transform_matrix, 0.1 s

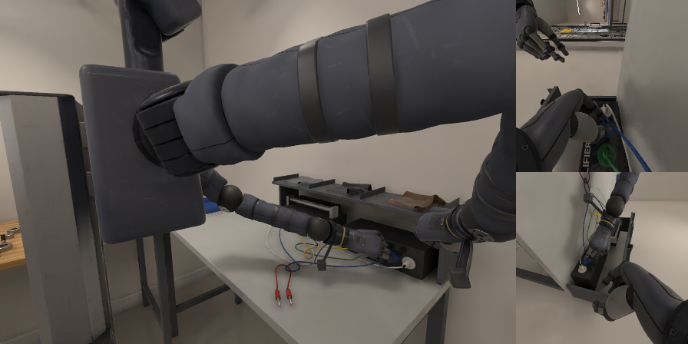R 601 -319 170, 79 0 -61, 0 100 0, 12, tips 14 28 124, 15 66 125, 7 43 74, -10 40 66, -22 39 60. L 662 -147 49, 82 -12 -56, -6 95 -30, 1, tips 16 -36 125, 16 -58 126, 7 -45 63, -10 -43 56, -22 -42 51. Base. Camera -23 -542 432, 51 85 -15, 86 -52 -2
right matrix: -0.615 0.005 0.789 0.601 0.004 1.000 -0.003 -0.319 -0.789 0.001 -0.615 0.170; gripper: 0.012; thumb: 0.014 0.028 0.124; index: 0.015 0.066 0.125; middle: 0.007 0.043 0.074; ring: -0.010 0.040 0.066; little: -0.022 0.039 0.060
left matrix: -0.567 -0.062 0.822 0.662 -0.285 0.950 -0.124 -0.147 -0.773 -0.305 -0.556 0.049; gripper: 0.001; thumb: 0.016 -0.036 0.125; index: 0.016 -0.058 0.126; middle: 0.007 -0.045 0.063; ring: -0.010 -0.043 0.056; little: -0.022 -0.042 0.051
base: 0.000 0.000 0.000

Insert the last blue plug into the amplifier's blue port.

right matrix: -0.616 0.005 0.788 0.602 0.004 1.000 -0.003 -0.319 -0.788 0.001 -0.616 0.169; middle: 0.007 0.044 0.074; ring: -0.010 0.041 0.065; little: -0.021 0.039 0.060
left matrix: -0.565 -0.065 0.822 0.670 -0.286 0.951 -0.121 -0.145 -0.774 -0.304 -0.556 0.047; gripper: 0.000; thumb: 0.018 -0.069 0.109; index: 0.022 -0.025 0.109; ring: -0.010 -0.042 0.056; little: -0.021 -0.041 0.052
